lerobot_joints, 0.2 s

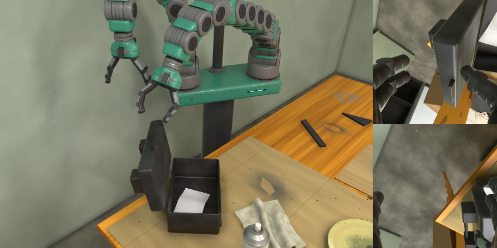R joints 15 4 15 19 -30 31 -87, 444 -505 328, 0 0 -100, 43 90 0, 126, tips 0 -75 146, 12 74 147, -12 74 147. L joints -31 19 -10 4 15 24 -64, 608 -448 288, 28 -45 -85, 47 83 -28, 63, tips 0 41 146, 12 -39 147, -12 -40 147. Camera 1492 -579 841, -80 21 -56, 26 97 0
{"right_j1.pos": 15.5, "right_j2.pos": 3.5, "right_j3.pos": 15.0, "right_j4.pos": 18.9, "right_j5.pos": -29.5, "right_j6.pos": 30.7, "right_j7.pos": -87.1, "right_grip.pos": 100, "right_thumb_x.pos": 0.0, "right_thumb_y.pos": -74.9, "right_thumb_z.pos": 145.6, "right_index_x.pos": 11.5, "right_index_y.pos": 73.6, "right_index_z.pos": 146.7, "right_middle_x.pos": -11.5, "right_middle_y.pos": 73.6, "right_middle_z.pos": 146.7, "left_j1.pos": -31.0, "left_j2.pos": 19.1, "left_j3.pos": -10.4, "left_j4.pos": 4.3, "left_j5.pos": 15.1, "left_j6.pos": 24.0, "left_j7.pos": -64.2, "left_grip.pos": 50, "left_thumb_x.pos": 0.0, "left_thumb_y.pos": 40.8, "left_thumb_z.pos": 145.9, "left_index_x.pos": 11.5, "left_index_y.pos": -39.1, "left_index_z.pos": 146.5, "left_middle_x.pos": -11.5, "left_middle_y.pos": -39.5, "left_middle_z.pos": 147.1}

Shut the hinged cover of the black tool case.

{"right_j1.pos": 15.5, "right_j2.pos": 3.5, "right_j3.pos": 15.0, "right_j4.pos": 18.8, "right_j5.pos": -29.5, "right_j6.pos": 30.7, "right_j7.pos": -87.2, "right_grip.pos": 100, "right_thumb_x.pos": 0.0, "right_thumb_y.pos": -74.9, "right_thumb_z.pos": 145.6, "right_index_x.pos": 11.5, "right_index_y.pos": 73.6, "right_index_z.pos": 146.8, "right_middle_x.pos": -11.5, "right_middle_y.pos": 73.6, "right_middle_z.pos": 146.8, "left_j1.pos": -30.0, "left_j2.pos": 19.4, "left_j3.pos": -10.9, "left_j4.pos": 5.0, "left_j5.pos": 16.2, "left_j6.pos": 22.5, "left_j7.pos": -67.5, "left_grip.pos": 50, "left_thumb_x.pos": 0.0, "left_thumb_y.pos": 41.0, "left_thumb_z.pos": 145.9, "left_index_x.pos": 11.5, "left_index_y.pos": -39.4, "left_index_z.pos": 146.5, "left_middle_x.pos": -11.5, "left_middle_y.pos": -39.8, "left_middle_z.pos": 147.1}
